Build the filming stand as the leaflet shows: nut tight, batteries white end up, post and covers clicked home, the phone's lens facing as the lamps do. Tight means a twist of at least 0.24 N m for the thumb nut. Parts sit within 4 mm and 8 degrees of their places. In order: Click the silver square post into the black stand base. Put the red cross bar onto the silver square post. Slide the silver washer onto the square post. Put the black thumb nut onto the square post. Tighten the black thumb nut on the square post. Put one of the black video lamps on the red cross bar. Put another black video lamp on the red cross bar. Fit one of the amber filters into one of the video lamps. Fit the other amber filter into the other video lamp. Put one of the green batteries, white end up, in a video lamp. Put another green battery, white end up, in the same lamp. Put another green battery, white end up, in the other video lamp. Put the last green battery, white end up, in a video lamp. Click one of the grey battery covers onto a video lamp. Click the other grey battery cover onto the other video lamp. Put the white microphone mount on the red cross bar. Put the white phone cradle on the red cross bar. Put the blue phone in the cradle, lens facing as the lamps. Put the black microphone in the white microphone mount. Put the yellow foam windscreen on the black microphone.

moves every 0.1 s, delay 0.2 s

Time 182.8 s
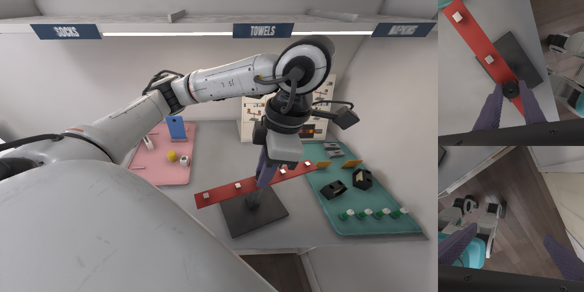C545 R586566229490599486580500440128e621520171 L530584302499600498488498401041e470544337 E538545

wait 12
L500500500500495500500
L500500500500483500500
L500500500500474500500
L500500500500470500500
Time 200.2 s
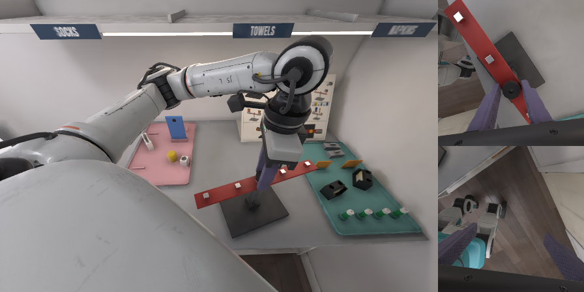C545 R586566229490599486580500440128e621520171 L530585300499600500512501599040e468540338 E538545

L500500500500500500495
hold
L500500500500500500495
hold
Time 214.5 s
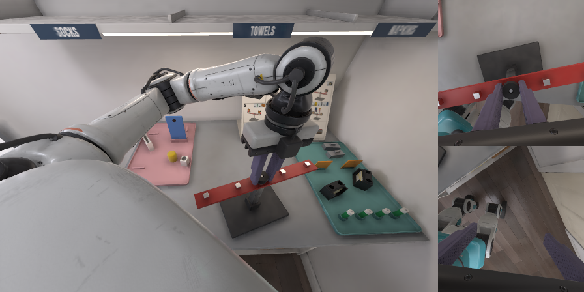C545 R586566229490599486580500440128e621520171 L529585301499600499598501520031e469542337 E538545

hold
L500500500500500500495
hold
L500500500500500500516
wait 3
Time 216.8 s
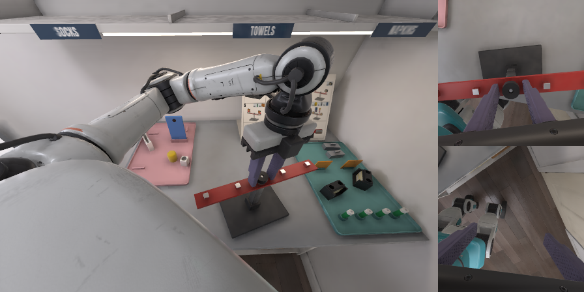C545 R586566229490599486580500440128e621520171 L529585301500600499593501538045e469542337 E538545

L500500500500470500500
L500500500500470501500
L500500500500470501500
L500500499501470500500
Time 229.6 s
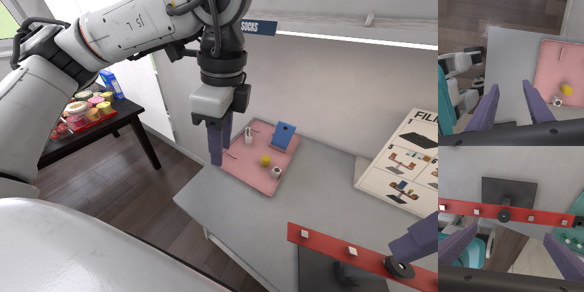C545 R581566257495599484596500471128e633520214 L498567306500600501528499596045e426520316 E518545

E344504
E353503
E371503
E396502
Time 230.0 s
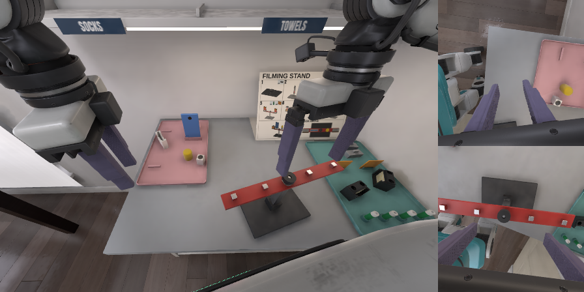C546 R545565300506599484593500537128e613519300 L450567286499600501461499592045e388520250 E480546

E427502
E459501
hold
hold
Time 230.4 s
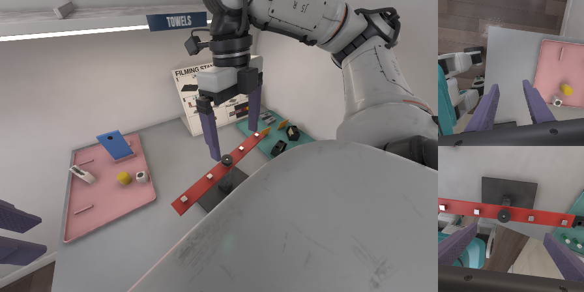C547 R511565312512599488568500573128e572519340 L431567258499600501426499567045e390520199 E454547

hold
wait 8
B500500499
B500500491
B500500478
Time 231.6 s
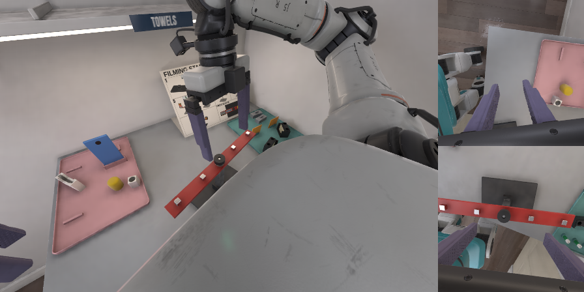C547 R507565312513599489565500576128e568519343 L430567256499600500423499564045e391520195 E452547

B500500465
L501500501 B500500453
R501500500 B500500442
B500500434
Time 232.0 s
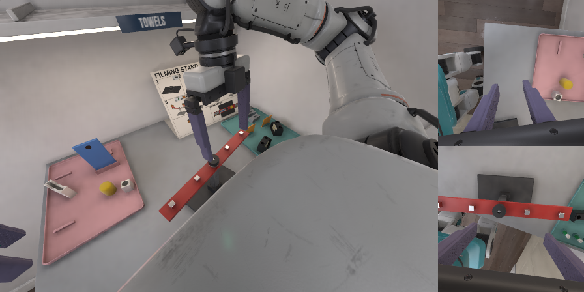C547 R507565312513599489565500576128e568519343 L430567256499600501423499564045e391520195 E452547

R501500500 B500500429
R501500500 B500500428
L500500501 B500500429
B500500433
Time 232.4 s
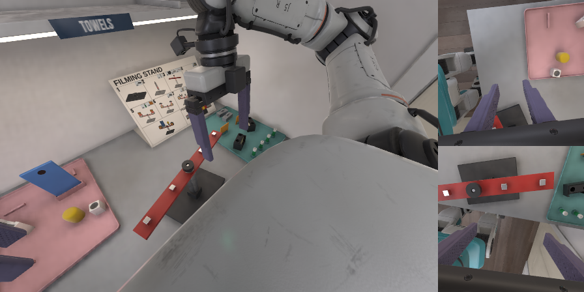C547 R508565312513599489565500576128e568519343 L430567256499600500423499564045e391520195 E452547

L500500500 B500500440
B500500450
R499500500 B500500462
B500500475
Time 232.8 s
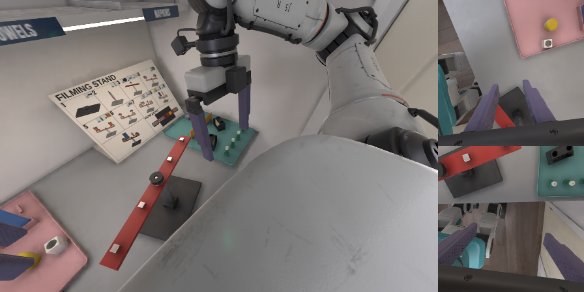C547 R508565312513599489565500576128e568519343 L430567256499600500423499564045e391520195 E452547

L499500499 B500500488
R499500500
hold
hold
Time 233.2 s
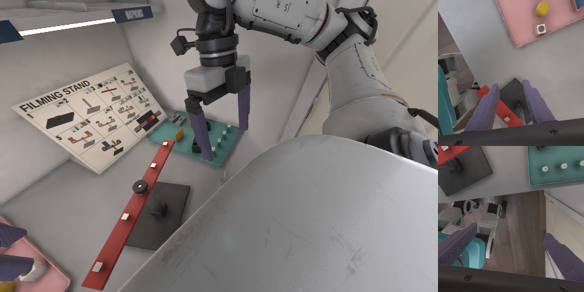C547 R508565312513599489565500576128e568519343 L430567256499600500423499564045e391520195 E452547

R500500500
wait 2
E505500
E526501
E557501
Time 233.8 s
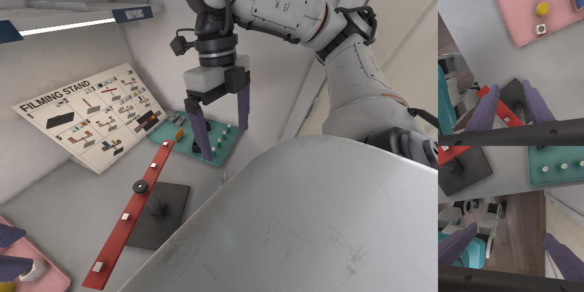C547 R507565312513599489565500576128e568519343 L430567256499600501423499564045e391520195 E452547

E591502
E615502
E623503
E613503
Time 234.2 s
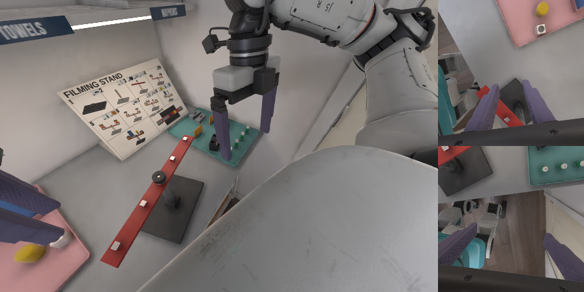C547 R524565309510599487579500561128e589519327 L437567270499600501438499578045e387520218 E464547

E588502
E553501
hold
hold
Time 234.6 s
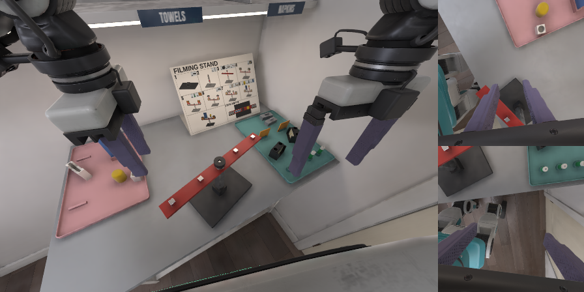C548 R560565290503599483599500516128e626519274 L464567296500600501482499598045e395519274 E492548

hold
hold
hold
hold
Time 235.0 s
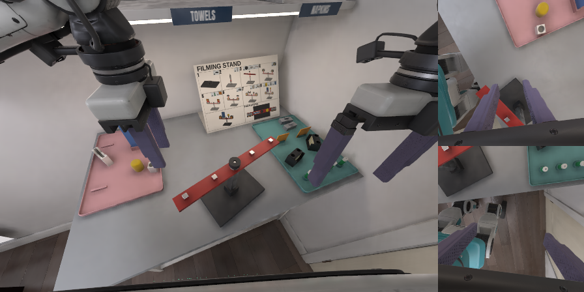C548 R565565284501599483600500507128e629519263 L470567299500600501491499600045e400519284 E497548

R501503510501498500500 L493502498500501500500e492496494
R503506521502495500487 L486504495500502500500e485494487
R504508527502493500500 L481504494500502500500
R505509529502493500479 L479504493500502500500
R507511531503493501500 L476505493500503500500
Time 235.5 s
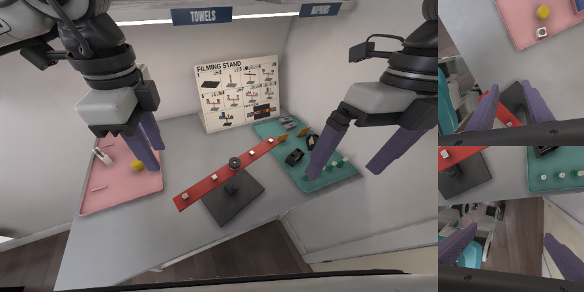C548 R566566290502599485599500512128e629519265 L466568298500600501493499600045e397517281 E497548

R507514532504492501472 L474507492500503500500
R506516533504491500500 L472507491500503500500
R506517533504491500485 L471507490499503500500
R508519532504491501500e497503506 L470506489499503500500e478506473
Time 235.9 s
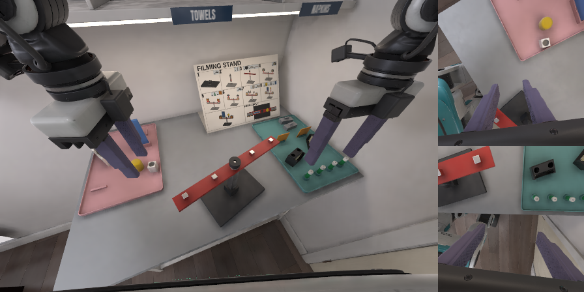C548 R569572304502599489597500524099e627521268 L455570295500600502497498600045e387521273 E497548

R509520532504490501500 L470506488500503501500
R509520530504490501500 L470506489500503501500
R509521529504490501500 L470507491499504500500
R511522531503489501500 L470506492500504500500
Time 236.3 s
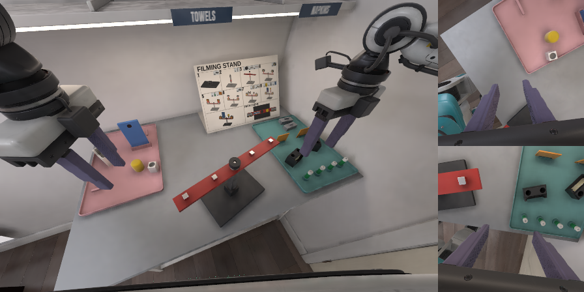C548 R572581318503600493592500538084e625524272 L442573290500600502502498600045e377525261 E497548

R511523531503488501500 L471505492500503501500
R509525528503489501500 L472506492500503501500
R508526524503490501500 L472506492500503501500
R505525519503491501500 L473506492499502500500
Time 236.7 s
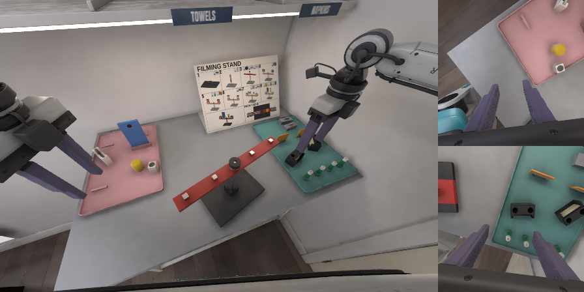C548 R577591331502600498585500553084e623528275 L429576286500600501507499600045e370529248 E497548

R502525514502493501500 L476506493499502500500
R500524509501496500500 L480505494500502501500
R499521505 L483503494500502501500
R500513503 L490502496
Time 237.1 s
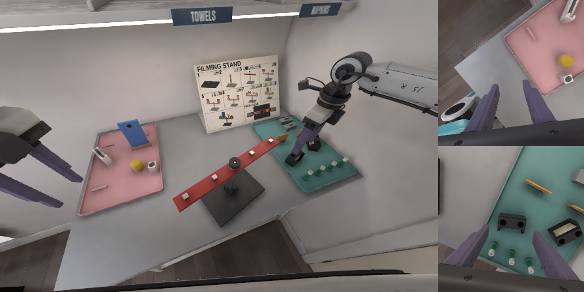C548 R579602339500600500578500563084e622532278 L418579283500600501511499599045e366532235 E497548

hold
R500500500
hold
hold
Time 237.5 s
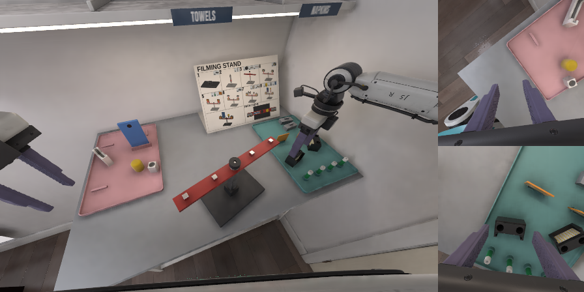C548 R579607340501600500577499564084e621534279 L414579282500600501513499599045e365533229 E497548

hold
hold
R499506500
R498512499500499500500
R497516499
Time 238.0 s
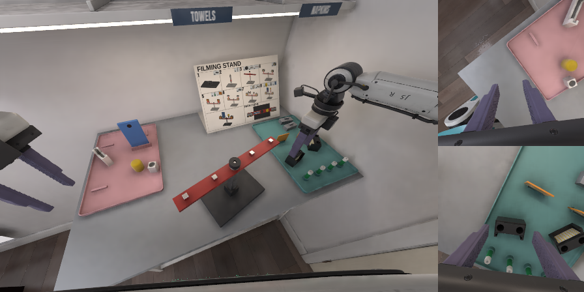C548 R579607340501600500577499563084e621534279 L414579282500600501513499599045e365533230 E497548

R497516500
R499517500e499503501
R500518500
R500517500 L500500499
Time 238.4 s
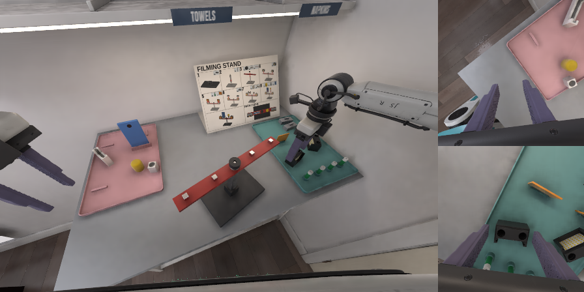C548 R578614340501600500577499564084e620536279 L414579282500600501512499599045e365533230 E497548

R500514500
R500507501
R500502500
hold
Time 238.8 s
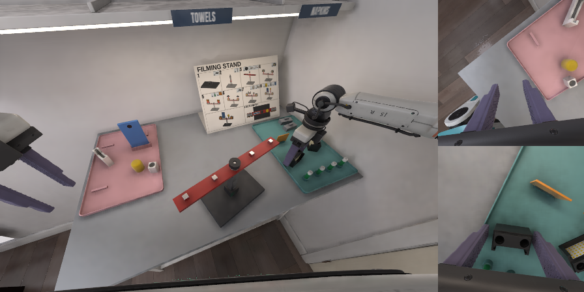C548 R578621339501600500577499564084e620539280 L414580281500600501512499599045e365533229 E497548

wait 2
R500500500500500501460
R500500500500500501460
R500500500500500500460
hold
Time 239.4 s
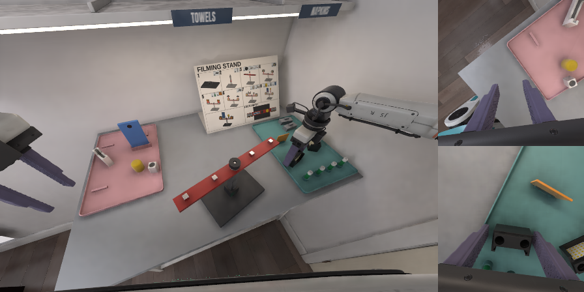C548 R578621339500600500577500564084e620539280 L414580281500600501512499599045e365533229 E497548

R500500500500500500460
R500500500500500500460
R500500500500500500490
R500500500500500500490
R500500500500500500490
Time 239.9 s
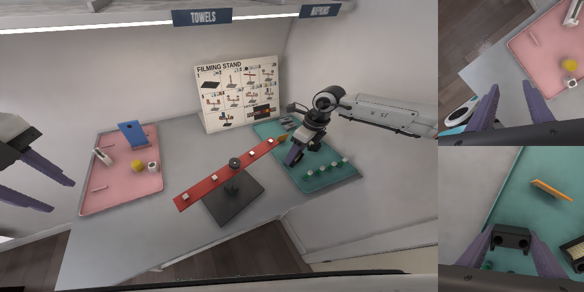C548 R578621339500600500577500564066e620539280 L414580281500600501512499599045e365533229 E497548

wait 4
R500491500
R499481500
R500475500
R501474500
R501476500
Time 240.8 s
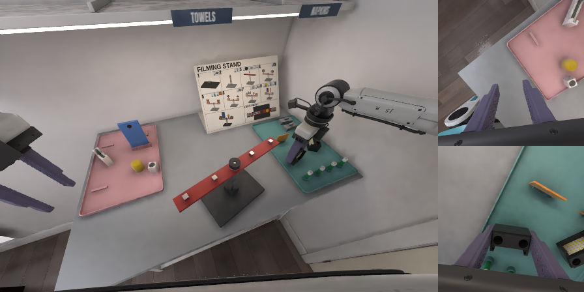C548 R578614340500600501577500564066e621537279 L414580281500600501512499599045e365533229 E497548

R501479500
R501488500
R501496500
hold
